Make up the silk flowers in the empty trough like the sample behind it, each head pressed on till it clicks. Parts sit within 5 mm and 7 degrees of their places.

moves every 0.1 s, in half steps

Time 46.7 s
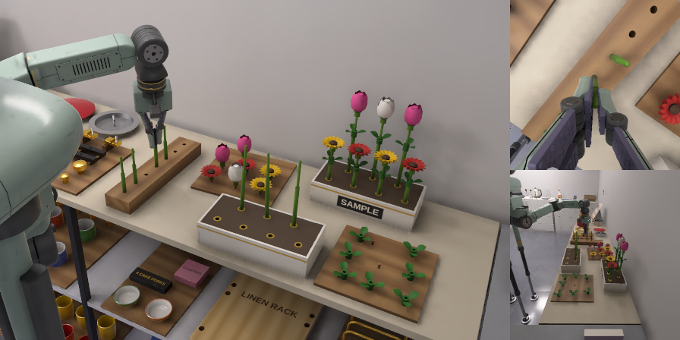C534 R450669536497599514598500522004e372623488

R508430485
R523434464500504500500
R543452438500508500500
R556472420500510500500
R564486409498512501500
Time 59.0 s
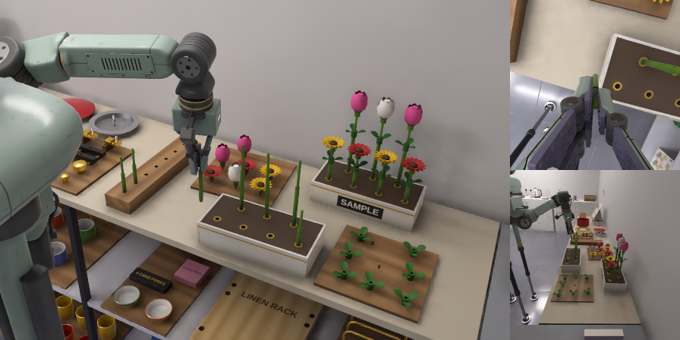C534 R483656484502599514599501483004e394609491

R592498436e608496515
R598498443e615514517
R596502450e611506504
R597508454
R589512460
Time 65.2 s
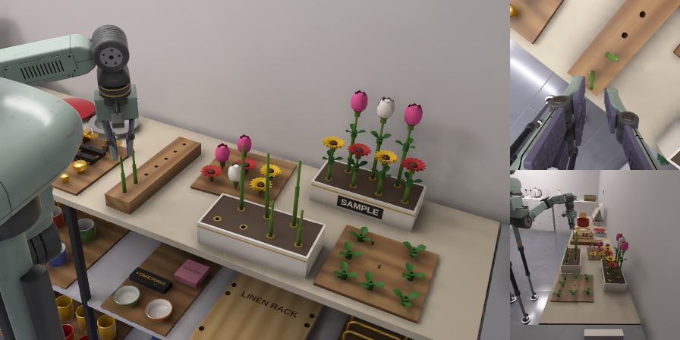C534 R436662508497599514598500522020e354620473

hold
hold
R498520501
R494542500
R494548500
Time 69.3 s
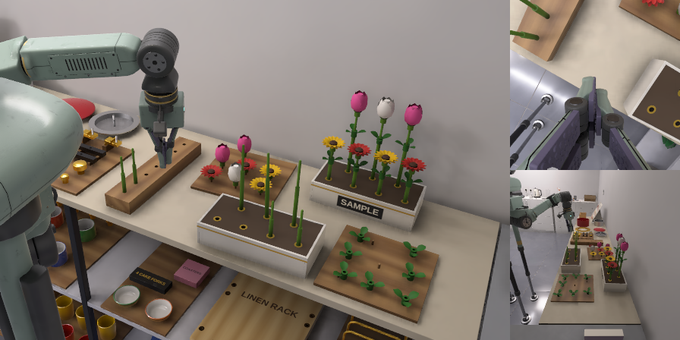C534 R462658494499599514600500506000e374612484

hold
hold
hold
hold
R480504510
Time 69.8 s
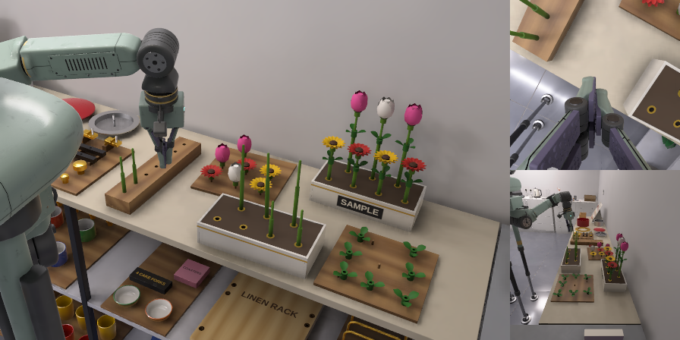C534 R462658494499599514600500506000e374612484

R457508523500500500511
R433510536500498500500
R420512541500496500520
R416512542
R420512541500498500500
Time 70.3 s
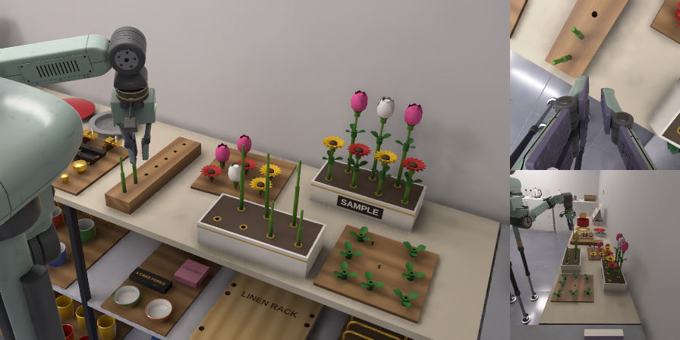C534 R445660503499599514600500508017e359619477

R439510534
R460506522e474496474
R480504510e488484480
hold
R500500500
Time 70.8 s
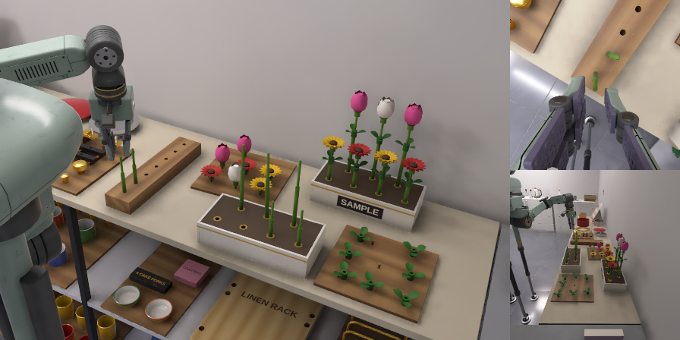C534 R435662508499599514600500509020e352621471

hold
R500502500
R502522499
R502540499
R502546499
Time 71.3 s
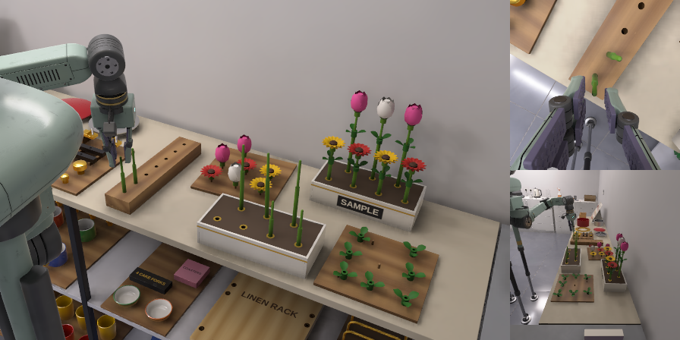C534 R435668508499599514600500508020e351623471

R500540500
R499530498
R500518500
R500510500
R500506500498500501500
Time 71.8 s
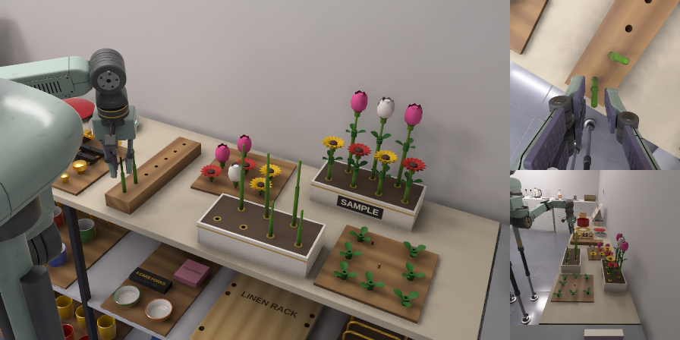C534 R435674508499599514600500509020e350626472

R500502500
hold
hold
R500500500500500500480
R500500500
hold
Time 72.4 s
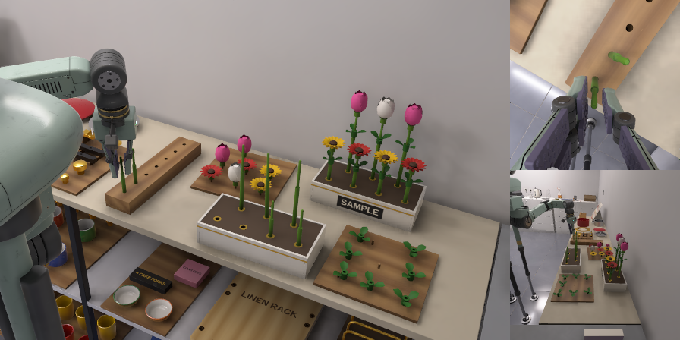C534 R435674508499599513600500509011e351626472

hold
hold
hold
hold
hold
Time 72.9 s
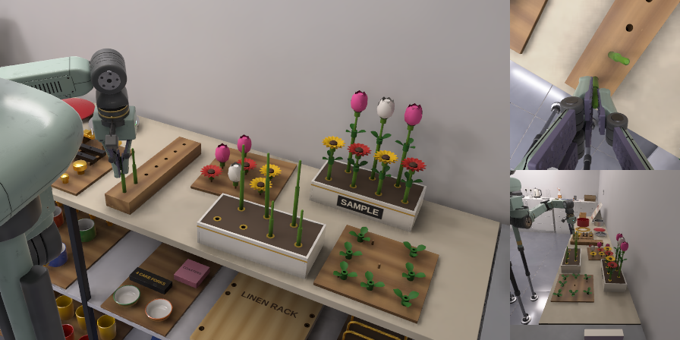C534 R435674508499599513600500509004e351626472

R500498500
R500494500
R500484500
R500468500
R502454499
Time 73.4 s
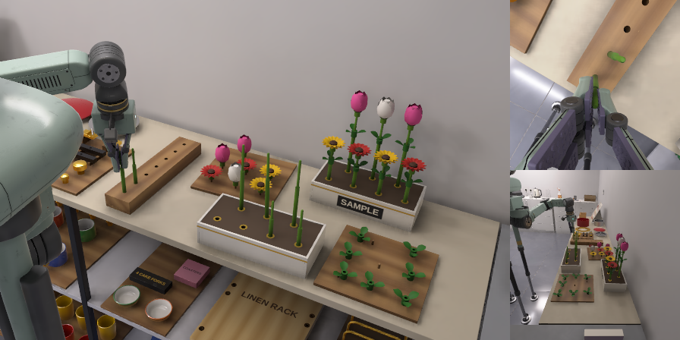C534 R435669508499599513600500509004e351624472

R502440499
R516442491
R543456477500502500500
R569474464500506500500
R584488458500510500500
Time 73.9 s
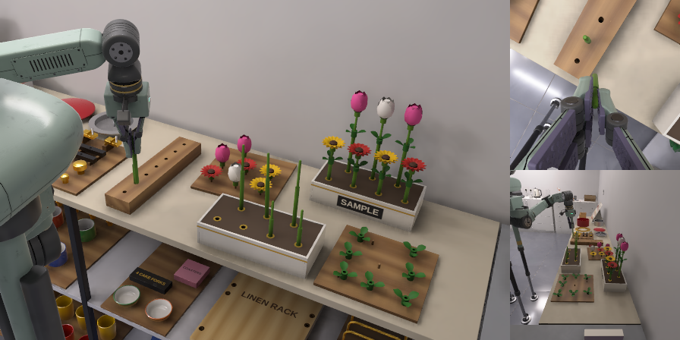C534 R446657502499599514600500506004e358616475

R591494454500512500500
R594498451500512500500
R594498451499512498500
R594498451499510498500
R590498452499510498500e589492535
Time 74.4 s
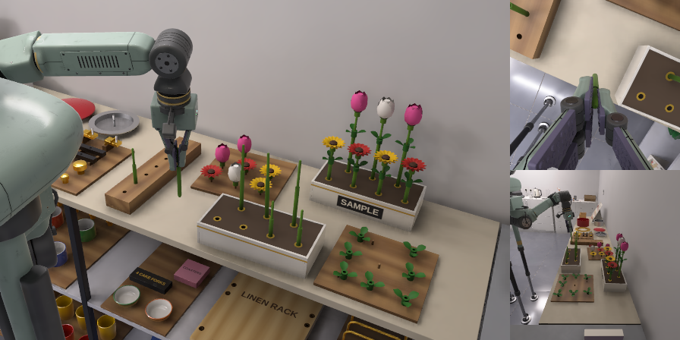C534 R471656489500599514600501495004e380609485

R592498451499512498500e596508539
R594500451499512498500e602504531
R595500452500512500500
R591502454500510500500
R585506455499508498500
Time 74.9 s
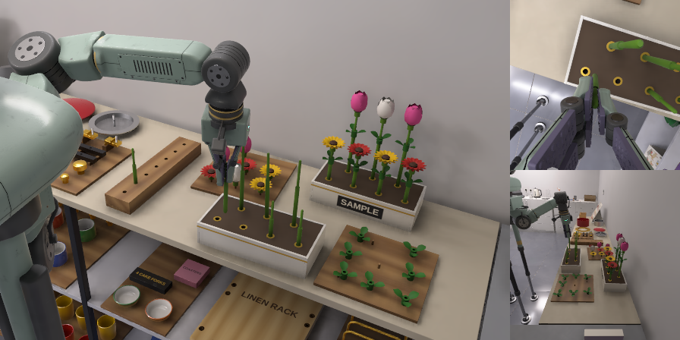C534 R497657476501599513599501485004e407607492

R563514466501506498500e572522511
R536522481e546538516
R516522491
hold
hold
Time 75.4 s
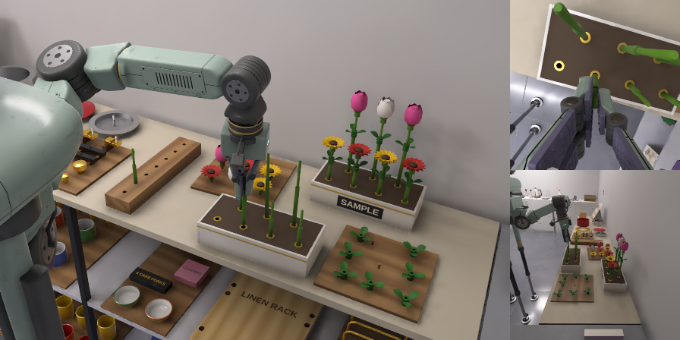C534 R504660472502599514599500483004e418612494

hold
hold
R501502502498500501500
hold
R501504502498500501500
R500506500
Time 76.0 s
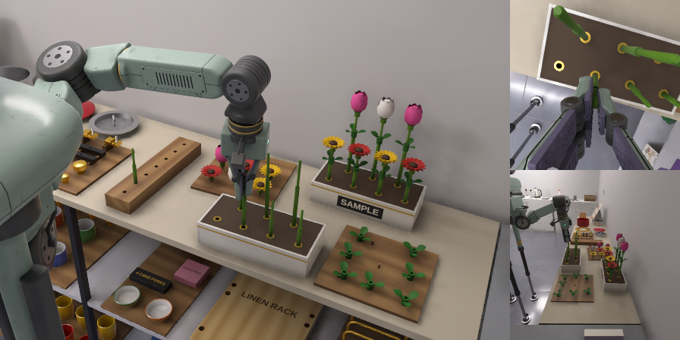C534 R504661473502599513599500483004e418613495

R500510500
R500512500
R500512500
R500508500
hold
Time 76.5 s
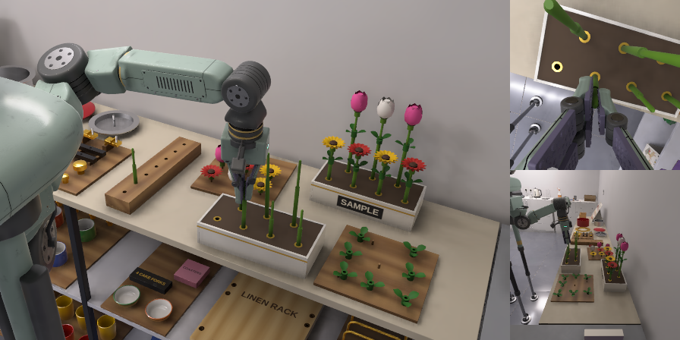C534 R504664473502599513599500483004e418614495

hold
hold
R499518498
R498532499
R500532500
R500522500
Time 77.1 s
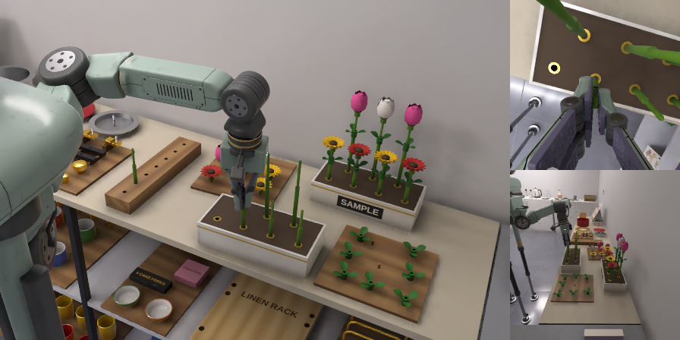C534 R504669473502599513599500483004e418616496

R500512500
R500506500499500498514
hold
R500500500500500500500
hold
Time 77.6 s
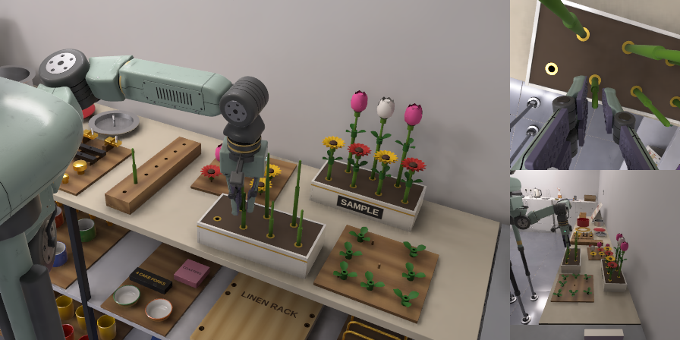C534 R504671472502599512599500483019e418617496

hold
hold
hold
R500496500
R500490500
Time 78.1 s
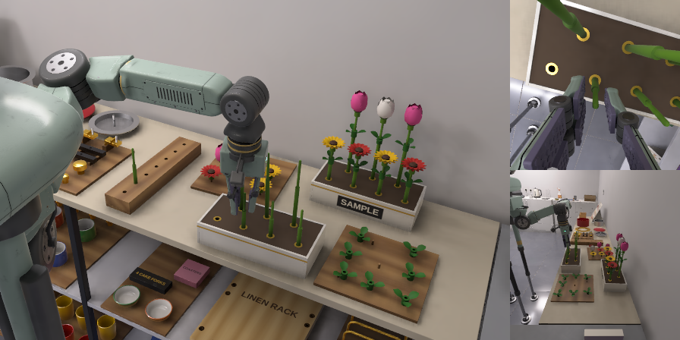C534 R504670472502599512599500483020e418617496

R500472500
R498454501
R493446504
R483448513
R453464534
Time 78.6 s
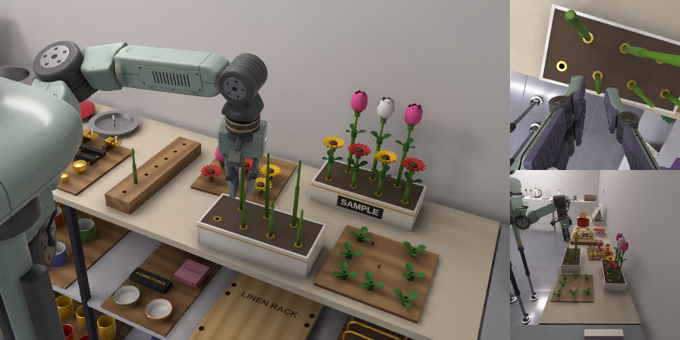C534 R502659474502599512599500483020e416612494

R427478552
R410492563
R408500565
R408504565
R408504565e402512476
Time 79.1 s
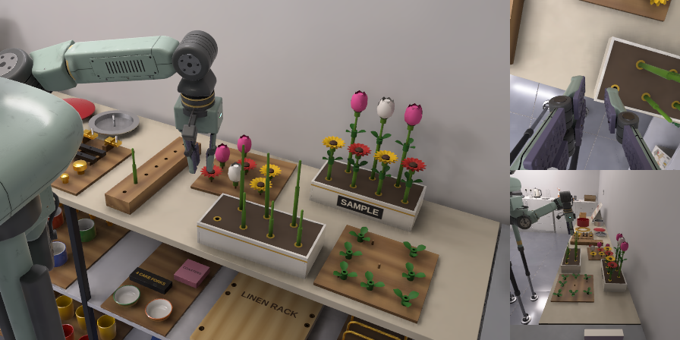C534 R479656490503599512599499483020e390618493

R410504563502500501500e405498465
R410504563e411504463
R408504565
R410506565e426508461
R412508562e431496453
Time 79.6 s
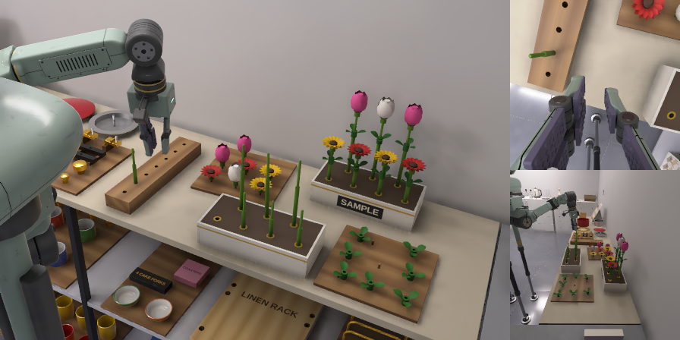C534 R454658507503599513598500483020e367620483

R415510559e440504459
R438518545e459516474
R463522529
R483516513
hold
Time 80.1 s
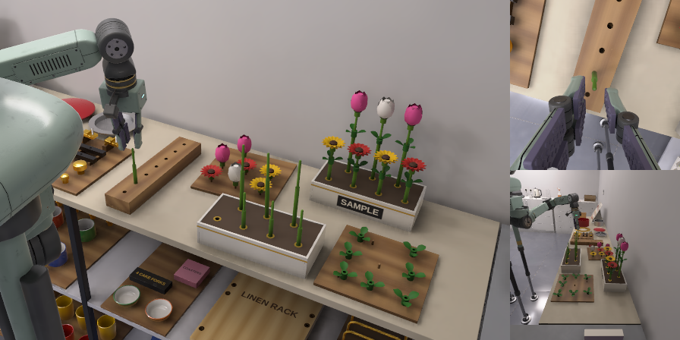C534 R439662517503599513598500483020e357623476

hold
hold
R502520499
R501542498
R499548498
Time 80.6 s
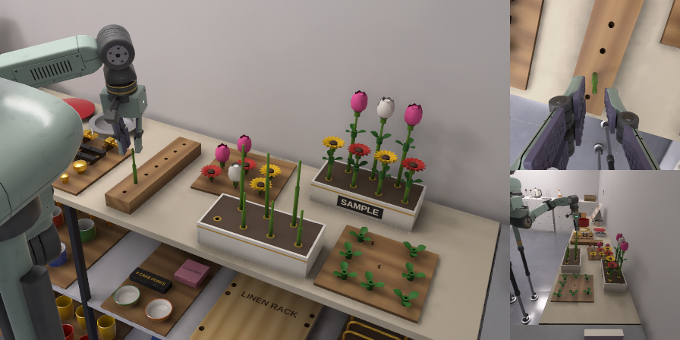C534 R440666517502599513598500483020e356625477

R500542500
R500528500
R500518500
R500510500
R500506500
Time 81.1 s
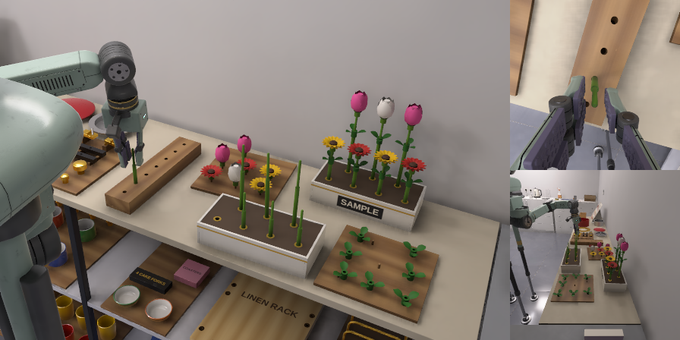C534 R440674517502599513599500483020e355628477

hold
hold
R500500500500500500480
hold
hold
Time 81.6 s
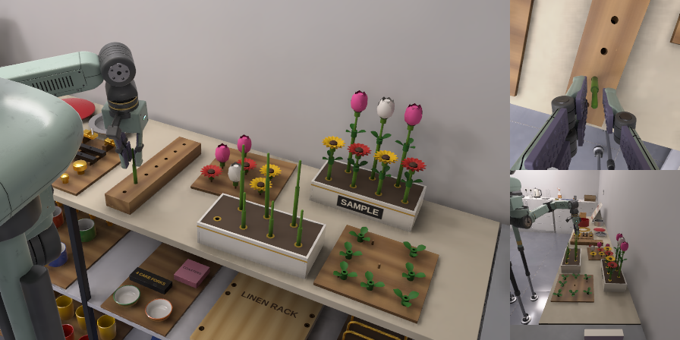C534 R440674517502599513599500483013e355629477

hold
hold
hold
hold
hold
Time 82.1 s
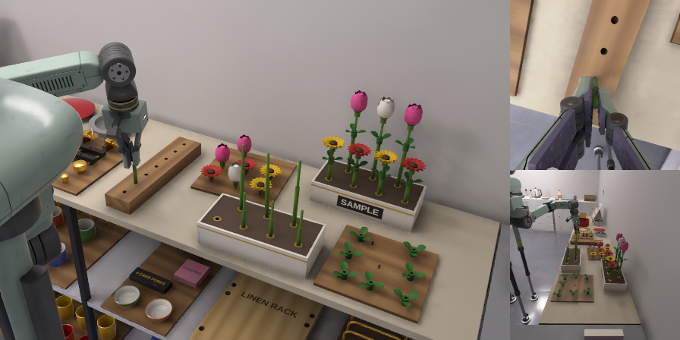C534 R440674517502599513599500483004e355629477

R500498500
R500496500
R500492500
R500478500
R500462500
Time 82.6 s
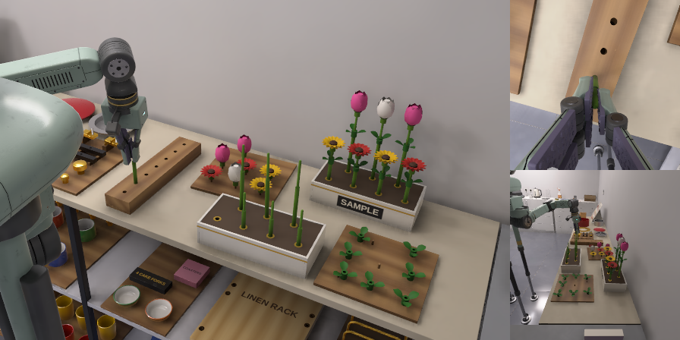C534 R439670517502599513599500483004e355627477

R502446499
R505438496
R524446481
R546462464
R565480450
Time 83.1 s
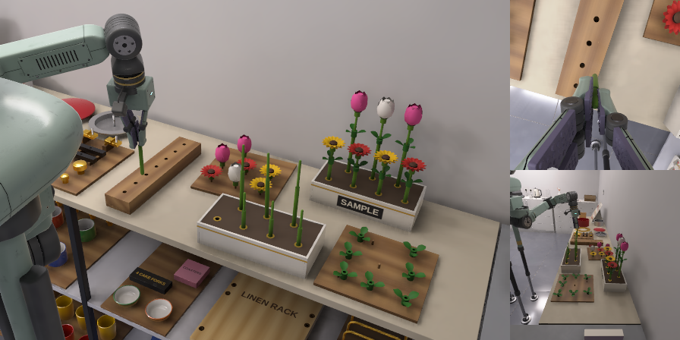C534 R447657512502599514599500483004e360619478

R575490443
R578496438
R580498438
R580498438
R582498437
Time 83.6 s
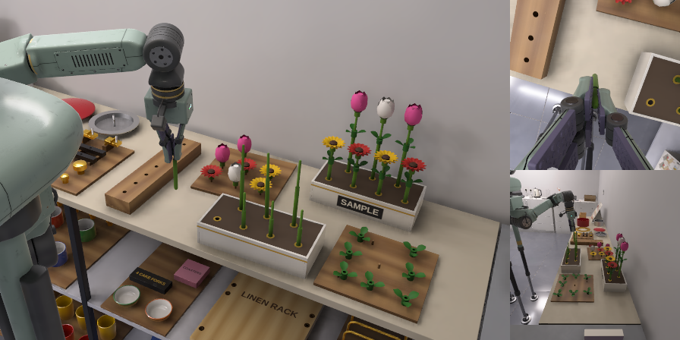C534 R468656495502599514599501483004e376612485

R582498437
R581500440e585500530
R575504441e585510530
R566512448
R543518467
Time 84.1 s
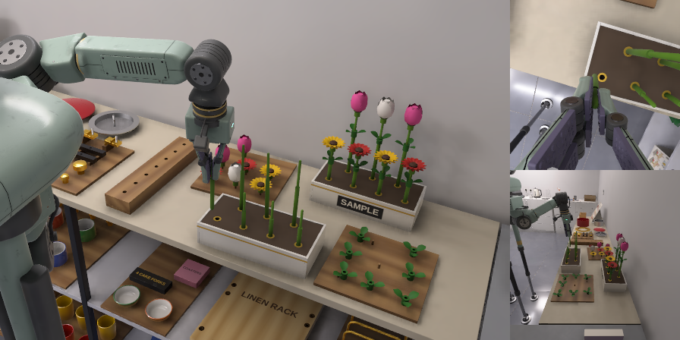C534 R488658480502599514599501483004e399609492

R520522484
R507516496
hold
hold
R498500501
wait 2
